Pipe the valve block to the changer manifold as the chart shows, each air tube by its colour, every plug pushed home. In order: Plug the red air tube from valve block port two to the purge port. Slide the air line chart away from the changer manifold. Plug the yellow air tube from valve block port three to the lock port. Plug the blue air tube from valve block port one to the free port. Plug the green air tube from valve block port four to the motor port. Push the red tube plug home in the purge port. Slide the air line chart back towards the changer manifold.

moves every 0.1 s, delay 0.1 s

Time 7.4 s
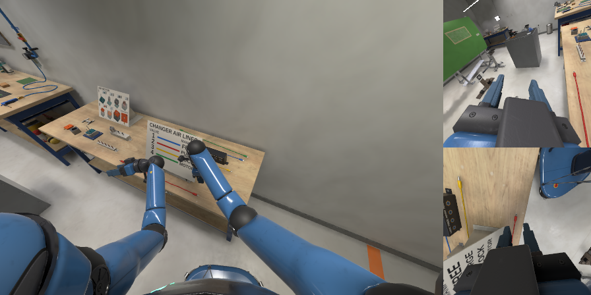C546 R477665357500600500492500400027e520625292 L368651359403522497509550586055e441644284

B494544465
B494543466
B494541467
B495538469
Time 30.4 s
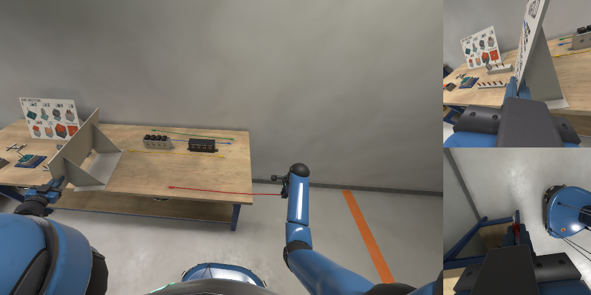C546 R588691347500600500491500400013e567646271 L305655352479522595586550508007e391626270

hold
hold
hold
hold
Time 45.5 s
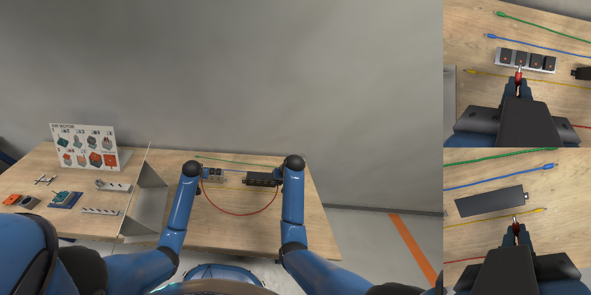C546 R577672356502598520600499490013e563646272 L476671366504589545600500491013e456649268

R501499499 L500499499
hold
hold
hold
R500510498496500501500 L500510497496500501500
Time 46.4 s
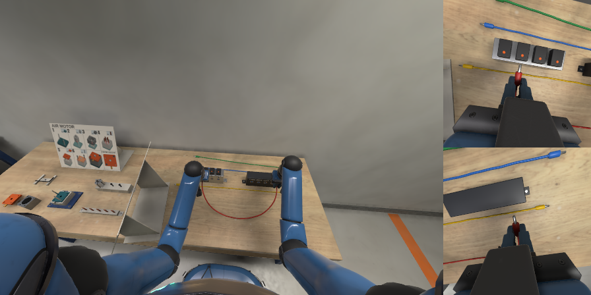C546 R577683355501600507600500491013e564644275 L477682364503594533600500492013e456649271

R498527501495499501500 L502528498494500501500
R497518502498500500500 L502519500
R498511502 L502511501
R499506501500500500500 L501505501
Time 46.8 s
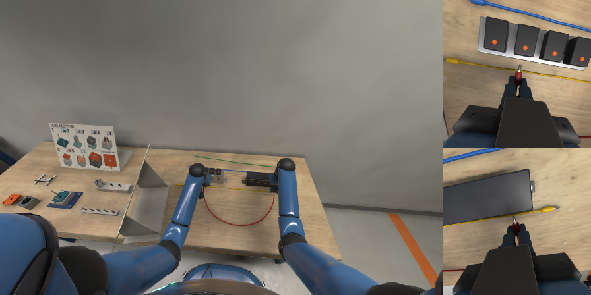C546 R576693355500600500600500492013e564644277 L477693363502597526600500492013e457649272

L501502501
hold
R500500500 L500500500
hold
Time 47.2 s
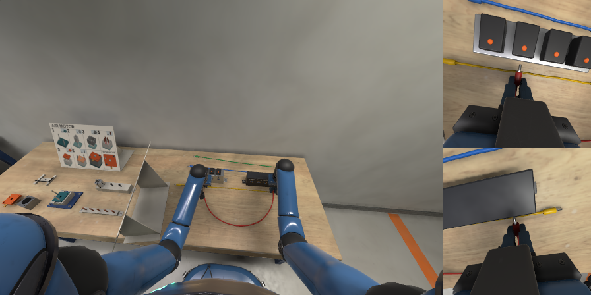C546 R576694356500600500600500492013e564644277 L478694364502597526600500492013e457648272

hold
hold
R502500502 L498499503
R504500505 L497499506
R503499505 L498499506
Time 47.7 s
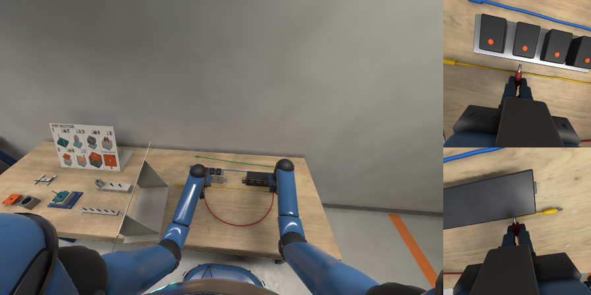C546 R576695357500600500600500492013e564643278 L477694365502597526600500492013e457648273

R501499505 L499500504
R500500504 L500500504
R500500503 L500499504
R500499504 L500499505
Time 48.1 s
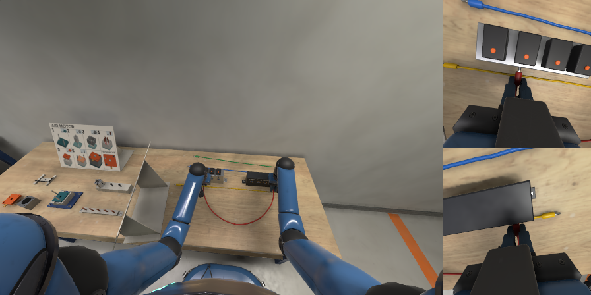C546 R577695359500600500600500492013e565642280 L477694366502597526600500492013e457648275

R500499505 L500499506
R500500505
hold
L500499502
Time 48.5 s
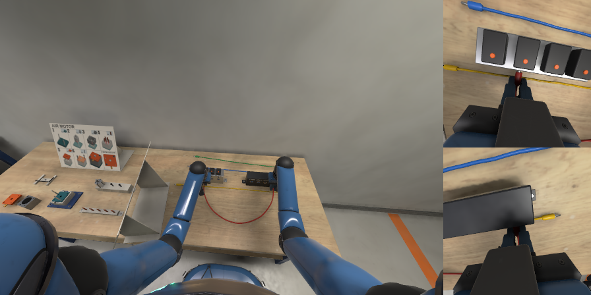C546 R577695360500600500600500492013e565641282 L477694368502597525600500492013e457647276

R500499501
R500499502 L500499503
R500499506 L501500507
R501499511 L501500511
R501500514 L501500514
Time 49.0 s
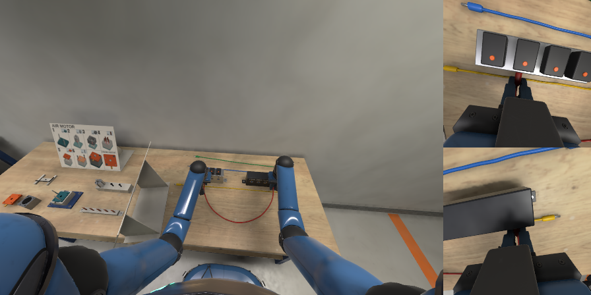C546 R577695362500600499600500492013e565640284 L477694370502597524600500492013e458647279

R501500514 L501500516
R501500513 L501500515
R501500512 L501500514
hold
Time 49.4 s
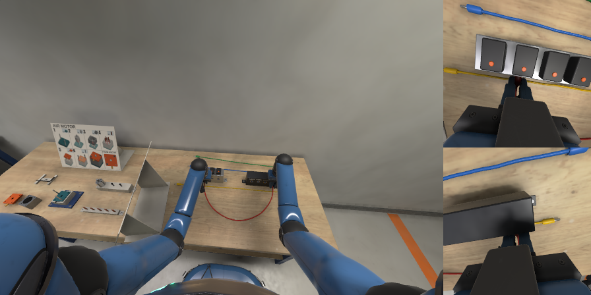C546 R577695365500600499600500492013e565639288 L477694372502597523600500492013e458646282

hold
hold
R500500505
R500500501
R499500499
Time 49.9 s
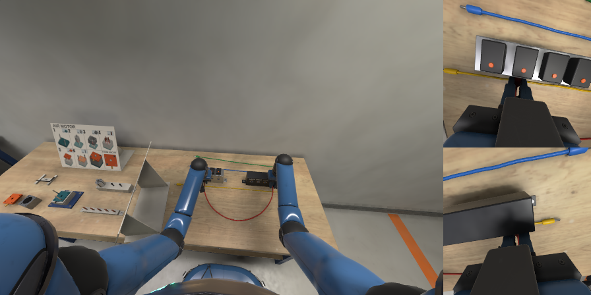C546 R577695364500600500600500492013e565640286 L477694371502597523600500492014e458646281

R499499497
hold
hold
hold
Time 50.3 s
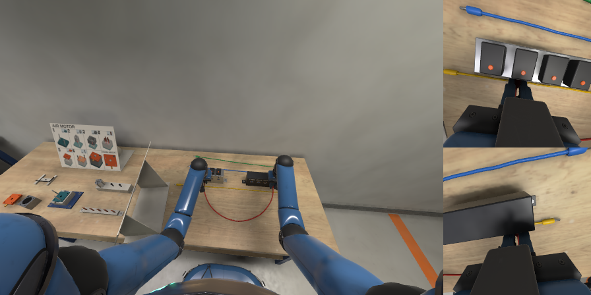C546 R577695363500600501600500492013e565640284 L477694371502597523600500492013e458646281

L500499509
L500499508
L500499509
L501499510
L501499511
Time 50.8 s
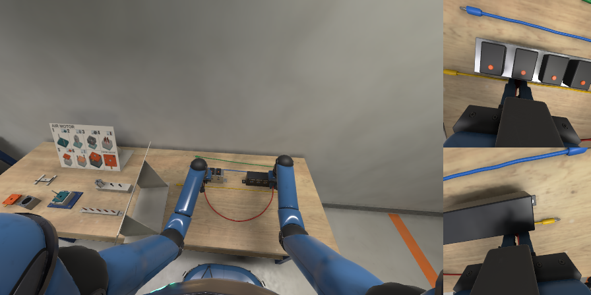C546 R577695363500600501600500492013e565640284 L477694371502597523600500492013e458646281

L501499512
hold
hold
hold
L500499506
